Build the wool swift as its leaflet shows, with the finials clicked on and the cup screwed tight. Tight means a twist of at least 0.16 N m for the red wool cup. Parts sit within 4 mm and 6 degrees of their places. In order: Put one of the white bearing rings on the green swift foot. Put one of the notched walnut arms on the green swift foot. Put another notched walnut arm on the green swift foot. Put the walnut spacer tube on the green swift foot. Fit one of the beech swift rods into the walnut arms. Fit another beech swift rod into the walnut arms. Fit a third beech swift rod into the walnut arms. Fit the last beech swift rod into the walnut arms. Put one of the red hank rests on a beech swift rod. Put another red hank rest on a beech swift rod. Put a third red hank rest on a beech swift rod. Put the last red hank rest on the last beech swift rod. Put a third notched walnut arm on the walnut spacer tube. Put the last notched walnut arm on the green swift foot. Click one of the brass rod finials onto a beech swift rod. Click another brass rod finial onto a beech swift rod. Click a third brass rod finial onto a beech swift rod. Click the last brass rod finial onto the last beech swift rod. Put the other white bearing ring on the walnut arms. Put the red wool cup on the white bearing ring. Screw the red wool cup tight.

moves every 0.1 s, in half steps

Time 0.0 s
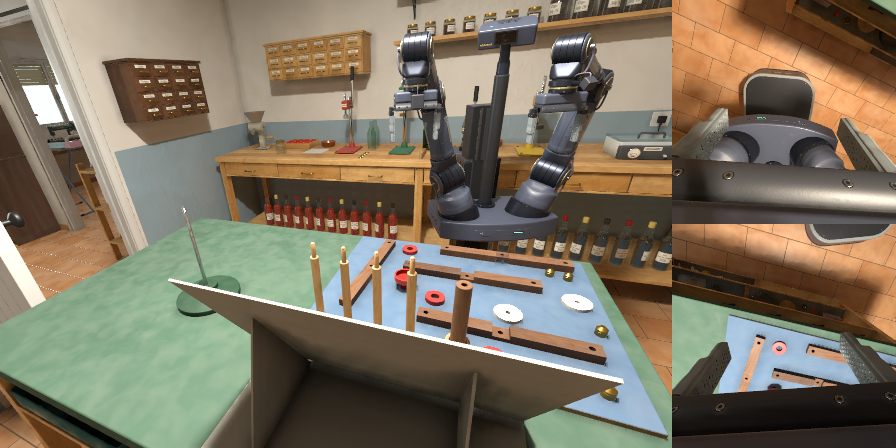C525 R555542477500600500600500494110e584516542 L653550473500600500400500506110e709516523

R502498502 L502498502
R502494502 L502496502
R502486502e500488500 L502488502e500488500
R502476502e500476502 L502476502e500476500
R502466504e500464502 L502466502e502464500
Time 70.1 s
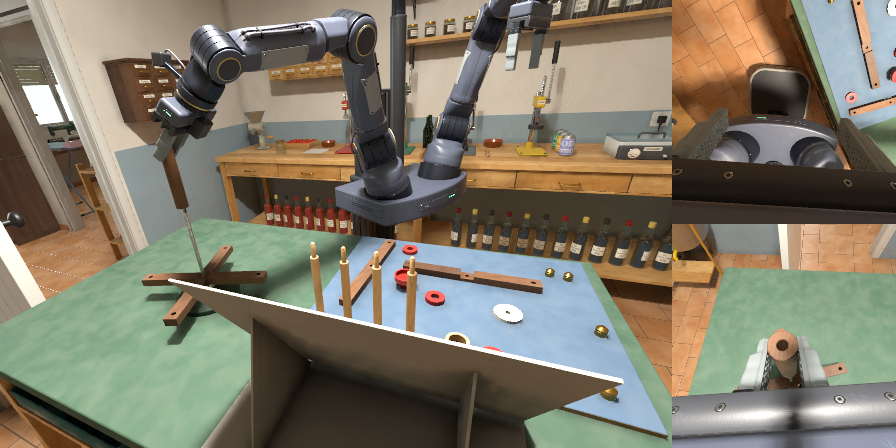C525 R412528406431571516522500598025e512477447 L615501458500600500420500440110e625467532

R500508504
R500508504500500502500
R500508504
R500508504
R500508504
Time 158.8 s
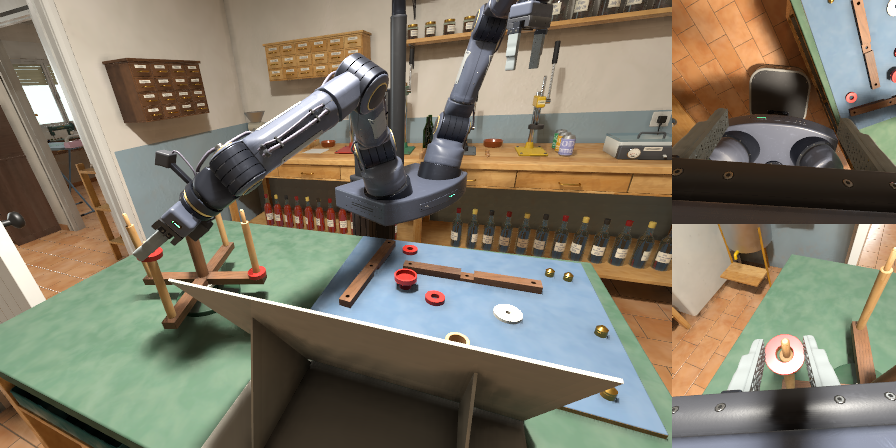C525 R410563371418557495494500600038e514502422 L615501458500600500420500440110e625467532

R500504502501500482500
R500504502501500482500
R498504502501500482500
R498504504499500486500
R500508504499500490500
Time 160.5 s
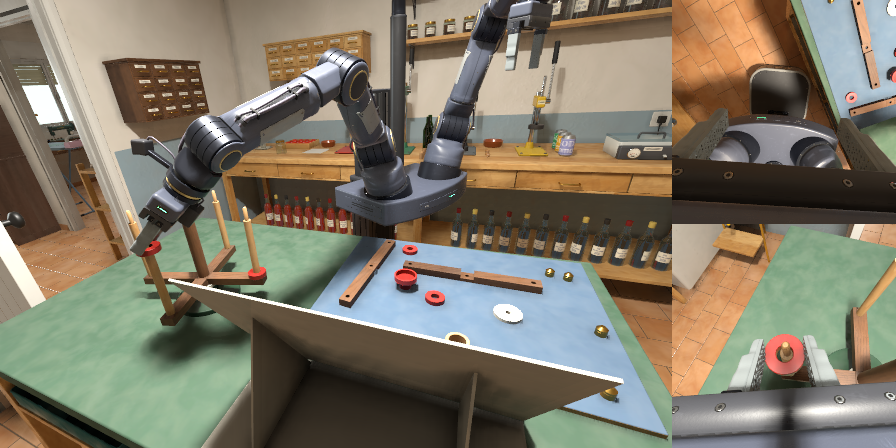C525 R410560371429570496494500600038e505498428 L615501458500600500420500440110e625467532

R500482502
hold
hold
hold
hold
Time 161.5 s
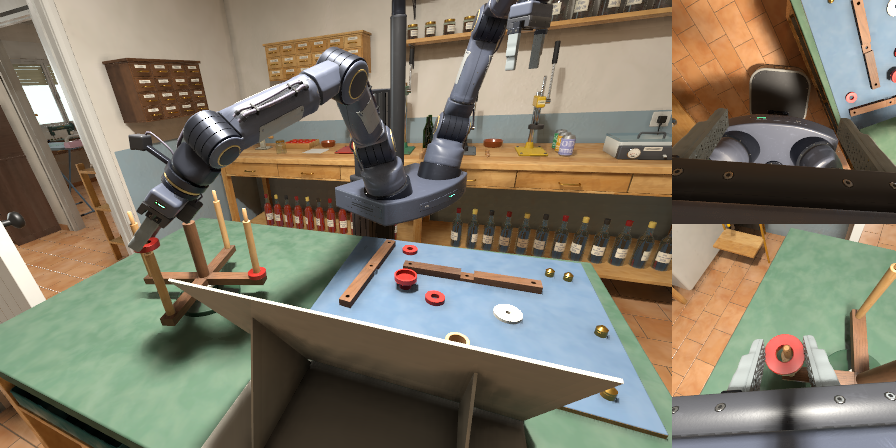C525 R410558371429570496494500600038e505497428 L615501458500600500420500440110e625467532

hold
hold
hold
hold
hold
hold
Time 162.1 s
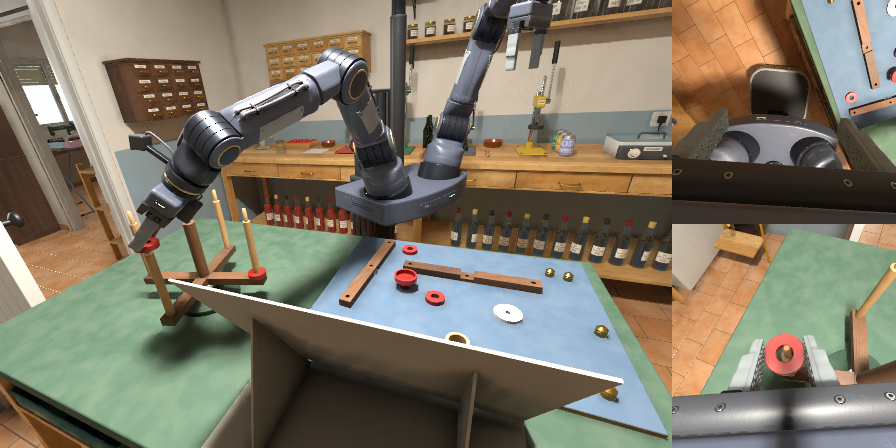C525 R410558371429570496494500600038e505497428 L615501458500600500420500440110e625467532

R500498504500500504500
R500498504501500510500
R502498504499500516500
R502498504499500518500
R504498504499500518500
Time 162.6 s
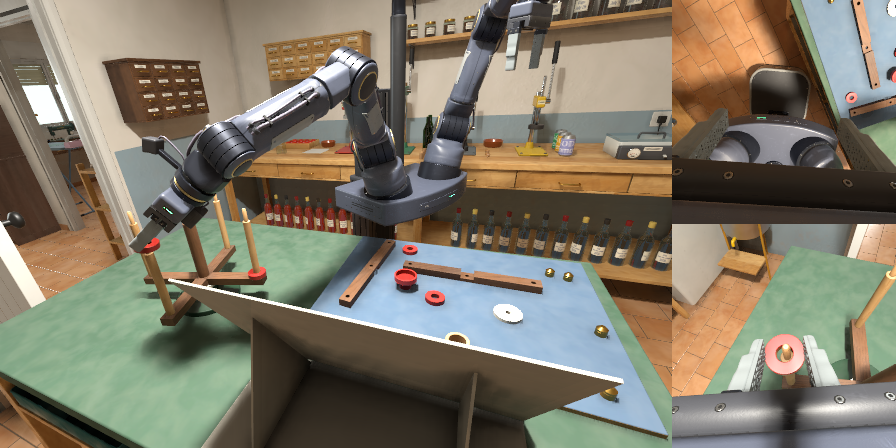C525 R410559371422562496494500600038e509498426 L615501458500600500420500440110e625467532

R502498504499500518500
R502498504499500516500
R502500504499500514500
R502504504499500510500
R502506504
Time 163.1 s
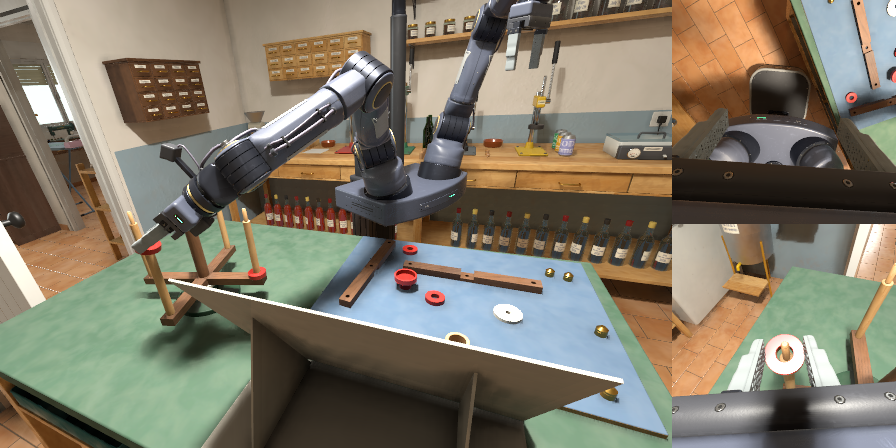C525 R410559372414551495494500600038e516501422 L615501458500600500420500440110e625467532

R500508502
R498508502
R498508502
R496506504500500498500
R496508504500500494500
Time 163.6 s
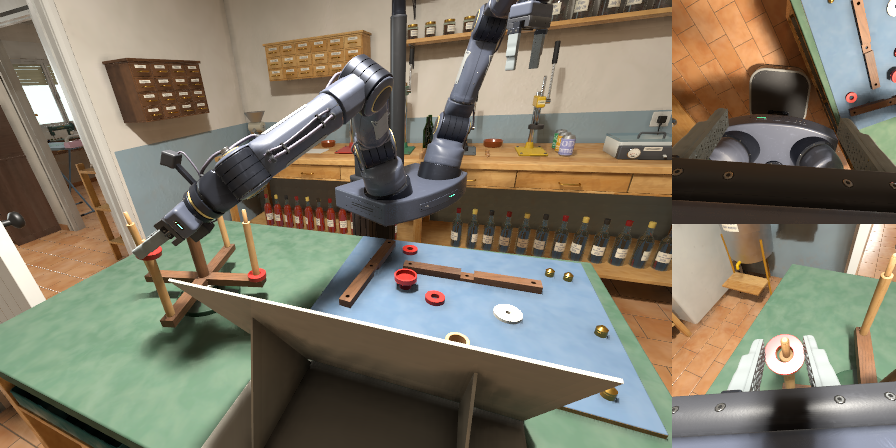C525 R410562371415552495494500600038e516503421 L615501458500600500420500440110e625467532

R496508504499500488500
R498506504501500484500
R498504504501500482500
R500504502501500482500
R500504502501500482500
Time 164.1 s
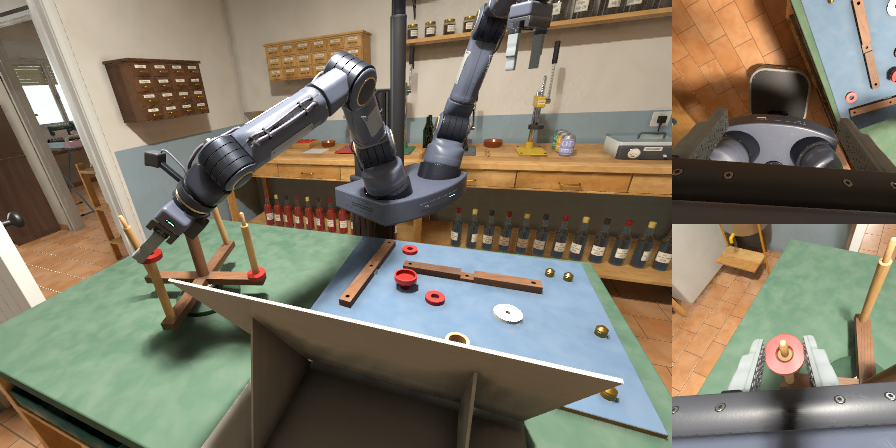C525 R409564371423564496494500600038e508500425 L615501458500600500420500440110e625467532

R500504502501500484500
R498506504501500488500
R498510504499500492500
R500514504
R502496502500500500500
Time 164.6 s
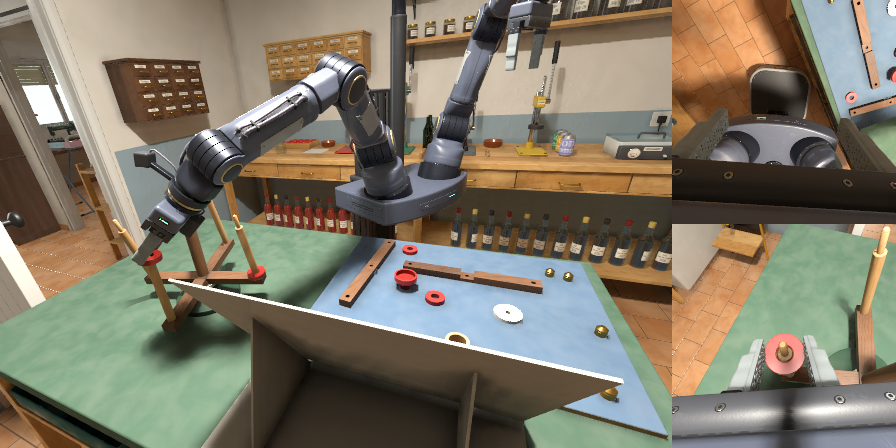C525 R409565371428570496494500600038e504500427 L615501458500600500420500440110e625467532

R502494504
hold
hold
hold
hold
R500500502500500498500
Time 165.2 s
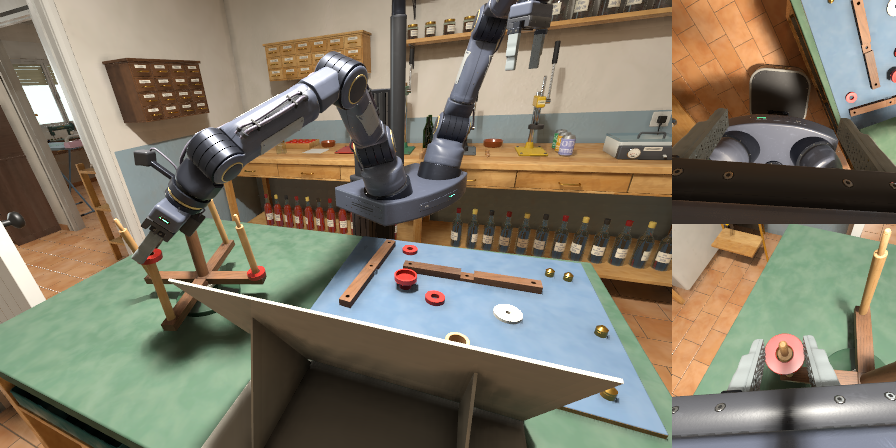C525 R409565372428569496494500600038e504499427 L615501458500600500420500440110e625467532

R500504502
R500508504
R500510504
R500512504
R500496504
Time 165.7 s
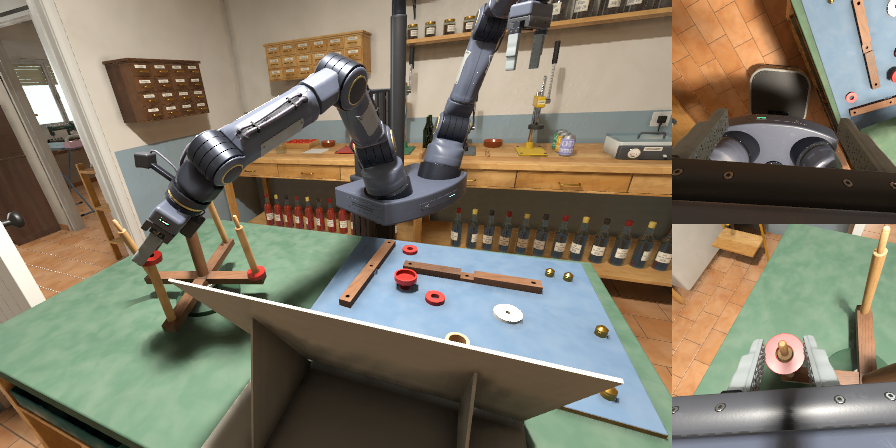C525 R409565371428569496494500600038e504500426 L615501458500600500420500440110e625467532

hold
hold
R500500504
hold
hold
R500486504
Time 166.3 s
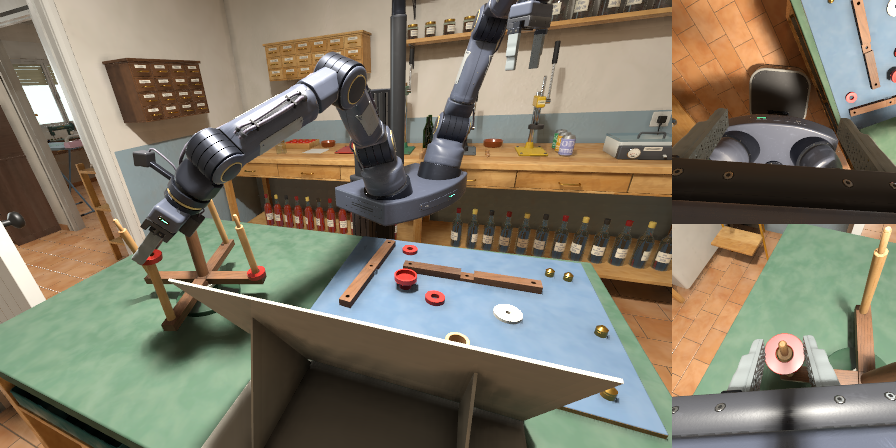C525 R409565372429570496494500600038e503500427 L615501458500600500420500440110e625467532

R500472504
R500462504
R500466504
R500478502
hold
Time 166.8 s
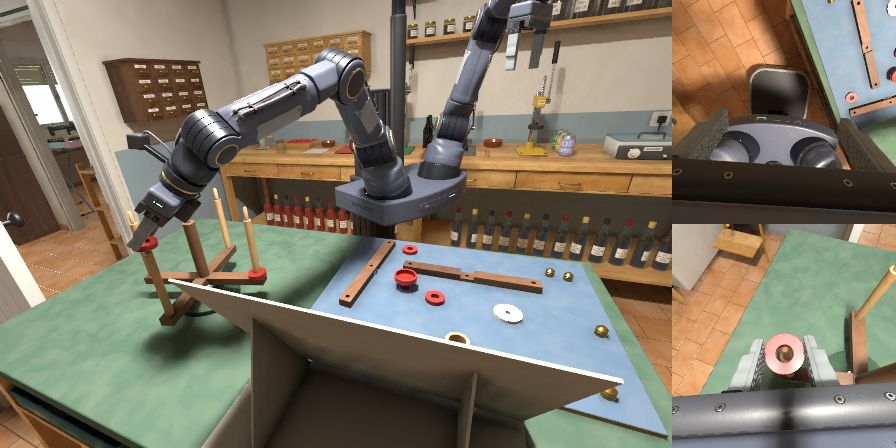C525 R409558372429570496494500600038e503497429 L615501458500600500420500440110e625467532

hold
hold
hold
hold
hold
